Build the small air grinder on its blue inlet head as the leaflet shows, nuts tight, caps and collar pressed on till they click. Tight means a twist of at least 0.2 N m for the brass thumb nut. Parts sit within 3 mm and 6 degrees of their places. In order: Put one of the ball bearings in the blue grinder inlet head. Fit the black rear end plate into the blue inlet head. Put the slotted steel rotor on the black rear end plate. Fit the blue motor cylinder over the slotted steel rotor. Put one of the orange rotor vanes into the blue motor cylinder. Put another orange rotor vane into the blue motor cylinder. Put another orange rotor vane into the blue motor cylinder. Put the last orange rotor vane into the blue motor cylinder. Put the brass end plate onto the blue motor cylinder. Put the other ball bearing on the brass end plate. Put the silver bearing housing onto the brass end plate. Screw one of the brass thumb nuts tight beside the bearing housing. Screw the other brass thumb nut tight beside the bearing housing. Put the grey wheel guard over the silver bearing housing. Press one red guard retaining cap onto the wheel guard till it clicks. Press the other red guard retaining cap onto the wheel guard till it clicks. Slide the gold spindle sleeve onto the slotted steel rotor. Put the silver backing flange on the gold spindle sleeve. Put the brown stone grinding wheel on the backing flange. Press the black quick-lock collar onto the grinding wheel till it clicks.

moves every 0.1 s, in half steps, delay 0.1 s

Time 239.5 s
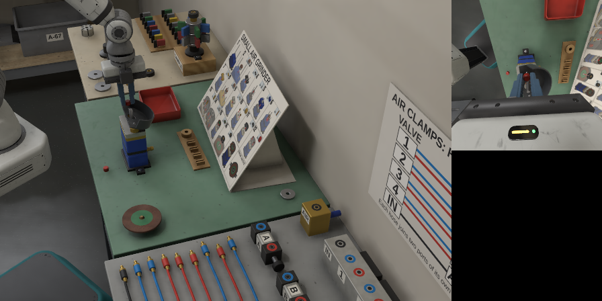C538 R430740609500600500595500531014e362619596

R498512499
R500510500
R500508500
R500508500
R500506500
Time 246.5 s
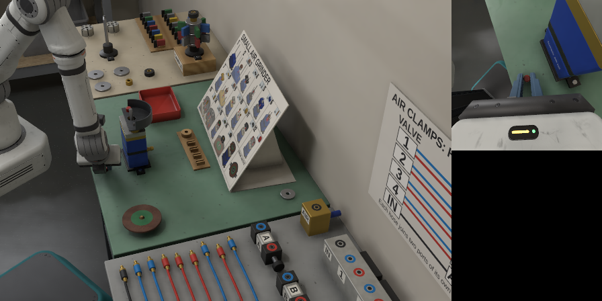C538 R413781589497582557600500506014e399641563

hold
R500486500
R498472499500494500500
R484458496500474500500
R472450494500452500500
R462454491500438500500
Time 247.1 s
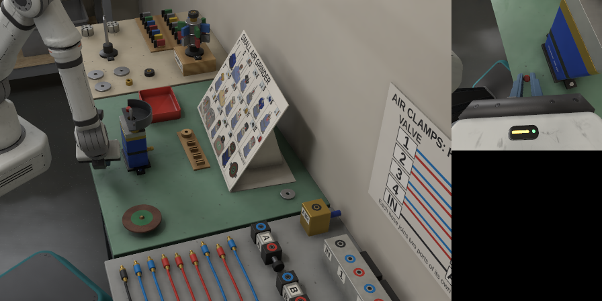C538 R412775588492582556599500514014e395637565

R458466489499430502500
R457474486499426502500
R458476485501426503500
R458478485501426503500
R461480484500426500500
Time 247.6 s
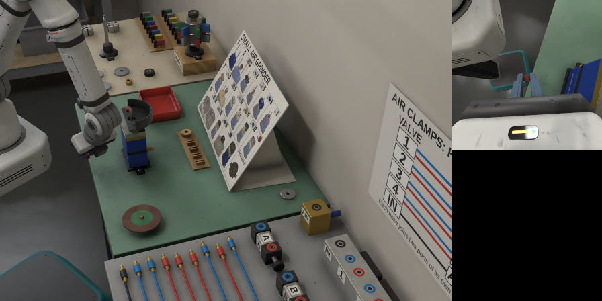C538 R401766585460582541571500570014e390632573

R463480485500426500500
R465478484499426502500
R476476485499426502500
R490474490500426500500
R506470494500428500500
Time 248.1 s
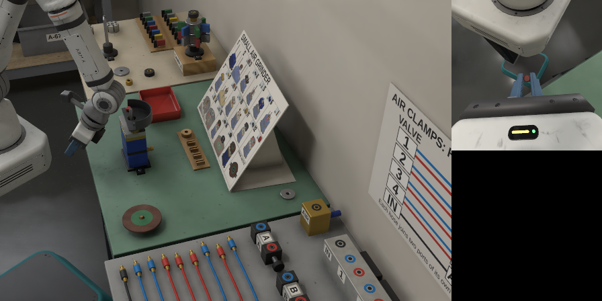C538 R392760580443582506510500600014e386628584

R519468499498428499500
R535466503498428499500
R545464508499426502500
R560460511499426502500
R569460516500428500500
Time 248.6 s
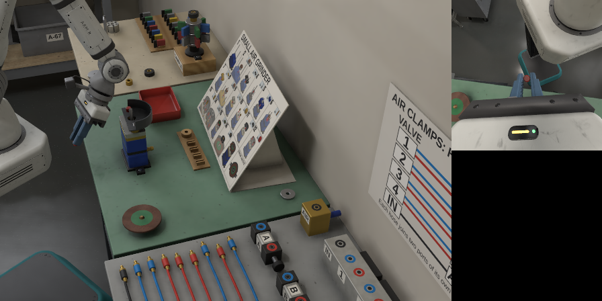C538 R398751580452582468444500583014e377624595

R572458518500428500500
R572458518500428500500
R576458520500428500500
R576460520498426499500
R576462522499426497500
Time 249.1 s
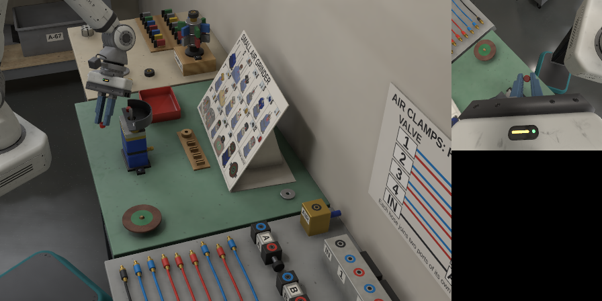C538 R418740585483582445404499529014e370621600

R574466523501430498500
R562486519500442500500
R546510515500456500500
R525526509501476498500
R507528504501492498500
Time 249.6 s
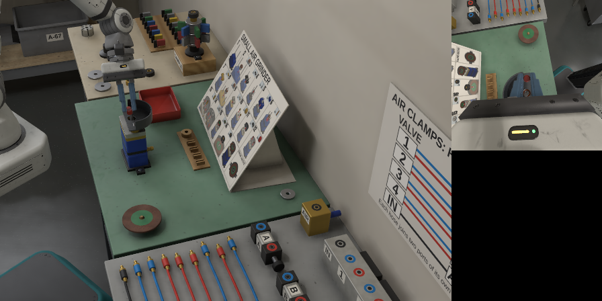C538 R435735591516582445404499472014e365620601

R498518499
hold
hold
hold
hold
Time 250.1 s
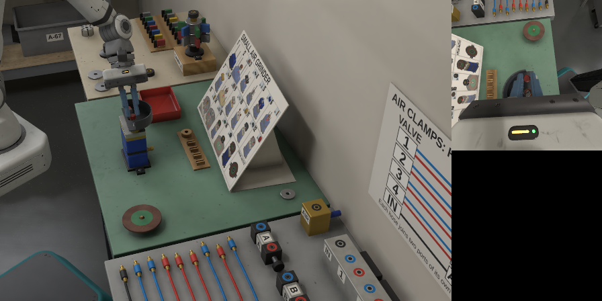C538 R436739591518582446405500468014e367621601

R502504501
R502510501
R500512500
R500510500
R500508500
R500508500
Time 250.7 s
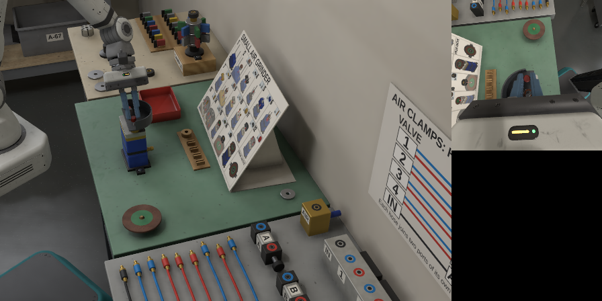C538 R436741591518582446405500468014e369622602

R500506500
R500506500
R500506500
R500506500
R500508500
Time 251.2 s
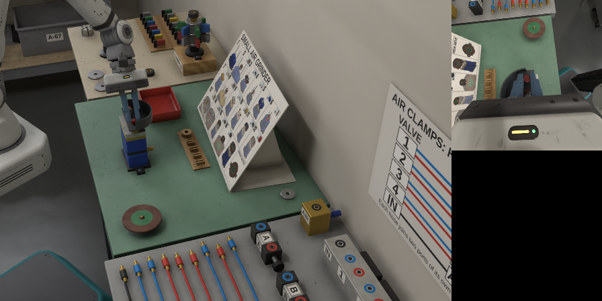C538 R436743591518582446405500468014e371622603

R500510500
R500508500
R500506500
hold
R500508500
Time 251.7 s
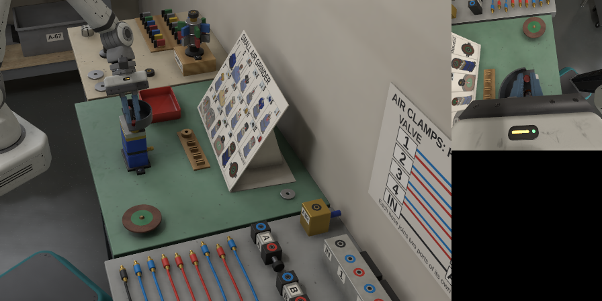C538 R436744591519582445405500468014e372623603

hold
hold
R499502502
R499498502
R499496502
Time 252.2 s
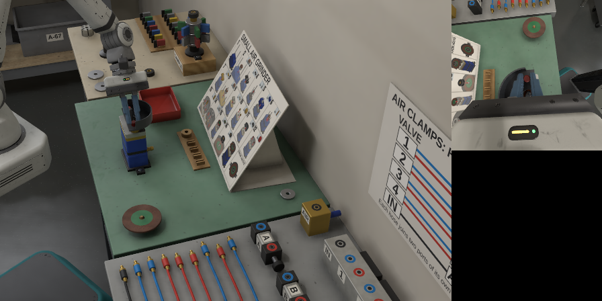C538 R436744591518582445405500468014e372623603

hold
hold
R500500500
hold
hold
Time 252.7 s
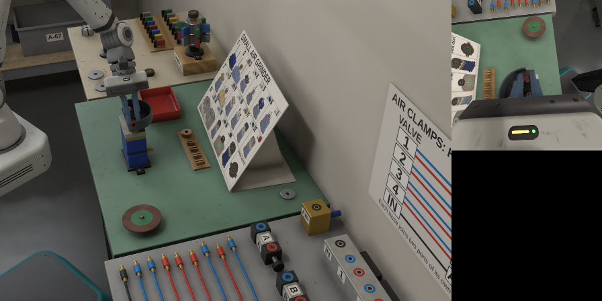C538 R436744591518582446405500468014e372623603

hold
R500500500500500500515
R500500500500500500506
hold
hold
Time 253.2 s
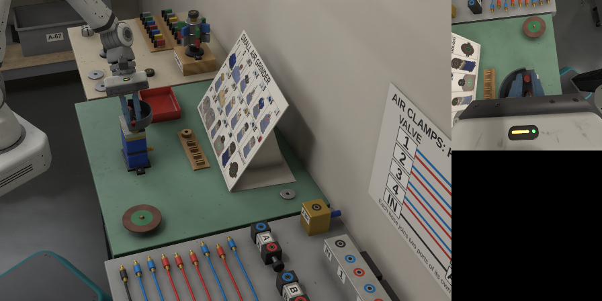C538 R436744591518582446405500468023e372623603

hold
hold
hold
hold
R499486502
R499468502
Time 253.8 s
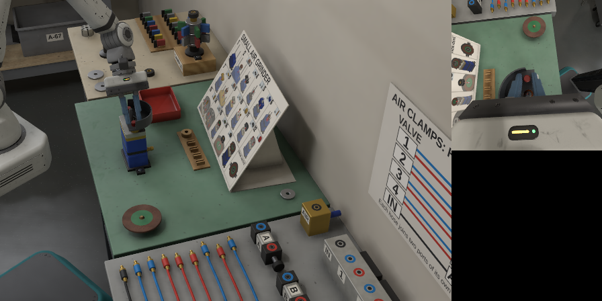C538 R436744591518582446405500468020e372623603

R499444502500502500500
R504426509502504501515
R516420529507510504500
R527428551513516505500
R541452572518522505500
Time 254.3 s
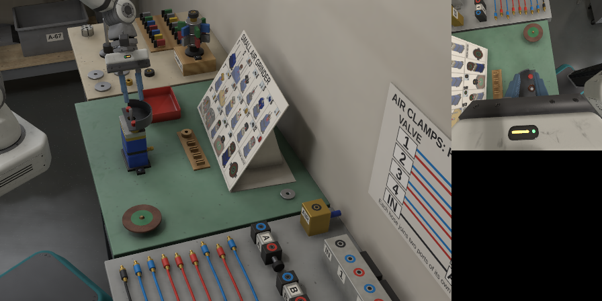C538 R438727595514584448404500474032e363619600

R547476586520528504500
R551496592523530503500
R552508593524530501500
R552516593525530500500
R552520593525530500500
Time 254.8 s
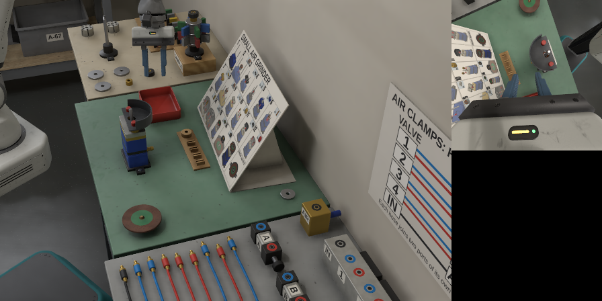C538 R451723619500593464400500499035e374624606

R552520593526530498500
R555518593525530495500
R555518593523530494500
R554518594524530493500
R557518593525530491500
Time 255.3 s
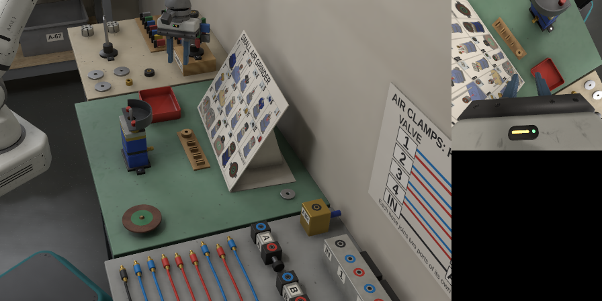C538 R465728645496599486404499527035e389633615

R558518592524530490500
R557518593524530490500
R559518594523530487500
R560516593521532486500
R560516591521532486500
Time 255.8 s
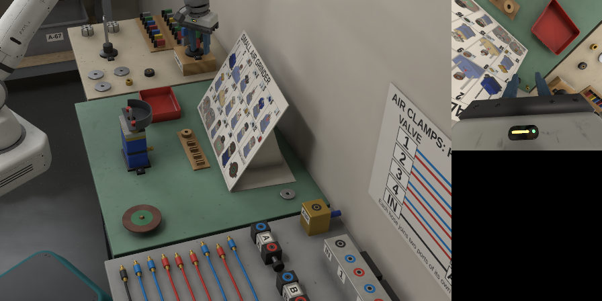C538 R480732670504600507415500552035e400643623

R560518591522530484500
R560520591521530482500
R560524588518530483500
R559530585517530482500
R555544579515528481500
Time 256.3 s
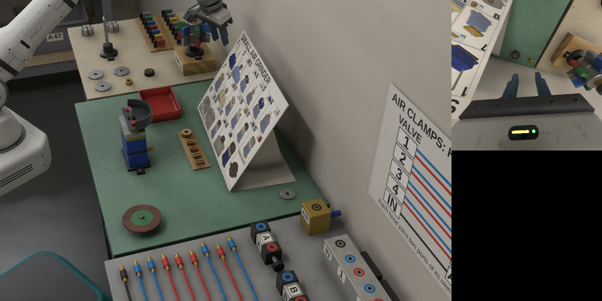C538 R496738694521596521433499574035e407655633

R549558569512524481500
R534580547508516489500
R519596524506508494500
R507596508
R500584500
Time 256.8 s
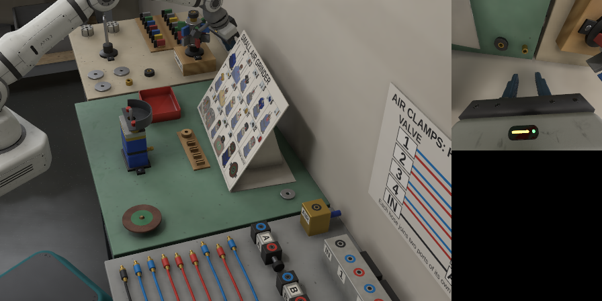C538 R505757708534591523445499583035e413671643

R498562499
R501538498
R501518498
hold
hold
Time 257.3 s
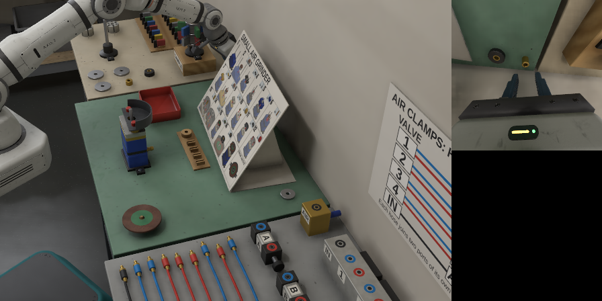C538 R505769708535591524445499583035e416678645

hold
R498506499
R498516499
R499528497499502497500
R501534498
R500530500
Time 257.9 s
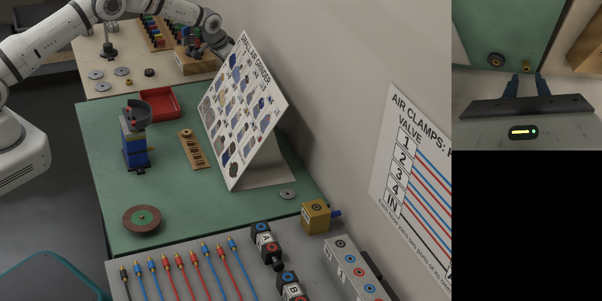C538 R505774707536591523445500584035e416679645

R500520500
R498510499
hold
hold
R500500500500500500472
hold
